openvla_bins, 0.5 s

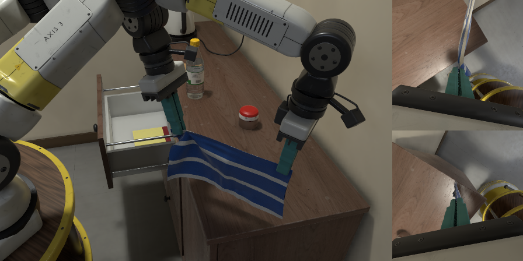R 180 72 699, -10 77 64, -52 50 -69, 2. L -41 -6 805, 24 86 46, -52 51 -68, 2. Camera 884, 0 -80 -60

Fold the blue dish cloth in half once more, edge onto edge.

139 132 160 125 131 124 0 144 134 159 130 126 130 0
